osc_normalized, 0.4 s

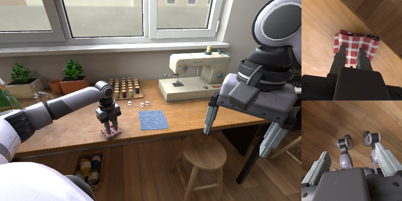R 402 27 1015, 0 0 -100, 0 -100 0, 94. L 437 488 766, 0 0 -100, -97 25 0, 26. Camera 132 51 1230, 70 49 -52, 57 -82 0

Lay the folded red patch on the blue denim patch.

[0.000, 0.000, 0.000, 0.000, 0.000, 0.000, -1.00, -0.053, -0.069, 0.000, -0.007, 0.006, -0.380, 0.45]
